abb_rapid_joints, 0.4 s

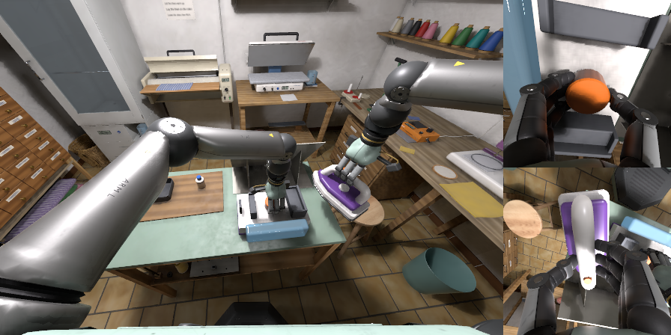R joints 131 50 -131 105 -76 22 18, 517 -341 277, 0 0 -100, -51 86 0, 22, tips 0 -21 145, 23 18 146, 0 18 146, -23 18 146. L joints 93 -8 -111 70 -70 10 -1, 525 -95 98, 0 0 -100, 99 16 0, 53, tips 0 36 144, 23 -26 147, 0 -35 146, -23 -23 146. Torso joints 758. Base. Camera 140 -6 706, 70 0 -71, -1 -100 0
T_ROB_R: MoveAbsJ [131.3,49.7,-131.3,105.0,-75.9,22.3,18.1], vmax, fine, tool0;
T_ROB_R: g_MoveTo 21.8;
T_ROB_R: Set_thumb [0.0,-21.3,144.7];
T_ROB_R: Set_index [23.0,18.2,146.4];
T_ROB_R: Set_middle [0.0,18.2,146.3];
T_ROB_R: Set_ring [-23.0,18.2,146.3];
T_ROB_L: MoveAbsJ [92.9,-8.1,-111.3,70.1,-70.1,9.8,-1.3], vmax, fine, tool0;
T_ROB_L: g_MoveTo 53.2;
T_ROB_L: Set_thumb [0.0,36.4,144.4];
T_ROB_L: Set_index [23.0,-26.4,146.7];
T_ROB_L: Set_middle [0.0,-34.5,146.4];
T_ROB_L: Set_ring [-23.0,-22.8,146.3];
Set_torso [757.9];
Set_base [0.0,0.0,0.0];

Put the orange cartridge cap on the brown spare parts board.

T_ROB_R: MoveAbsJ [132.0,49.7,-131.0,105.3,-76.5,22.7,18.2], vmax, fine, tool0;
T_ROB_R: g_MoveTo 6.7;
T_ROB_R: Set_thumb [0.0,9.3,129.8];
T_ROB_R: Set_index [23.0,1.6,139.9];
T_ROB_R: Set_middle [0.0,1.7,140.0];
T_ROB_R: Set_ring [-23.0,1.7,139.9];
T_ROB_L: MoveAbsJ [93.5,-7.6,-110.5,71.0,-71.1,9.7,16.9], vmax, fine, tool0;
T_ROB_L: g_MoveTo 38.2;
T_ROB_L: Set_thumb [0.0,3.7,133.5];
T_ROB_L: Set_index [23.0,-7.7,141.2];
T_ROB_L: Set_middle [0.0,-16.6,142.4];
T_ROB_L: Set_ring [-23.0,-6.1,140.5];
Set_torso [756.0];
Set_base [0.0,0.1,0.0];
